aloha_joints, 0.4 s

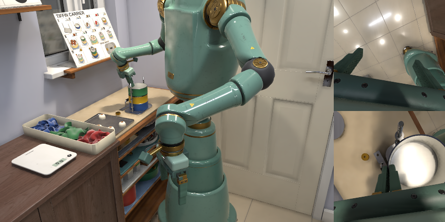R joints -22 43 12 106 87 -135 -149, 180 -495 937, -35 -14 -93, -36 93 -1, 4. L joints 20 62 -30 78 93 -91 30, 383 524 959, 0 0 -100, 0 -100 0, 110. Torso joints 508. Base. Camera 660 1142 1489, -36 -84 -40, -91 41 -3
[0.354, 1.084, -0.529, 1.360, 1.616, -1.592, 0.521, 1.00, -0.387, 0.749, 0.204, 1.848, 1.520, -2.361, -2.595, 0.03, 0.508, 0.000, 0.000, 0.000]

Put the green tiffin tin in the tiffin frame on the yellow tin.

[0.354, 1.084, -0.529, 1.360, 1.616, -1.592, 0.520, 1.00, -0.383, 0.736, 0.199, 1.835, 1.488, -2.340, -2.619, 0.18, 0.508, 0.000, 0.000, 0.000]
